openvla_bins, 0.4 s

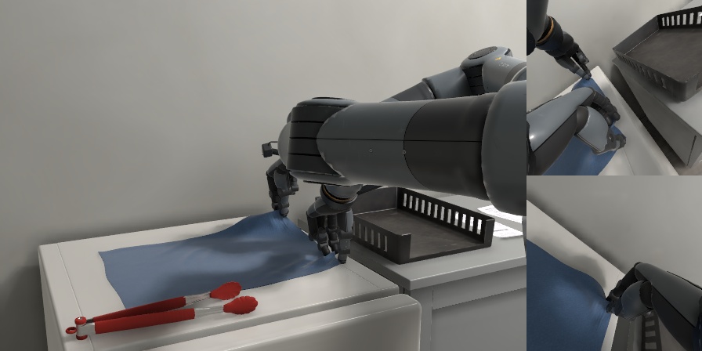R 39 73 1314, 3 98 21, -37 -19 91, 0, tips 16 38 124, 24 51 125, 6 49 125, -14 43 56. L 140 145 1146, 10 96 25, 36 19 -91, 26, tips 17 -25 124, 25 -68 125, 6 -67 124, -13 -40 67. Camera 1257, -2 -98 -21

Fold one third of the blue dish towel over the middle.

128 128 128 128 128 128 0 128 128 128 128 128 128 128 128 128 128 128 128 126 127 132 130 128 129 35 128 125 128 128 133 128 128 132 128 128 128 128
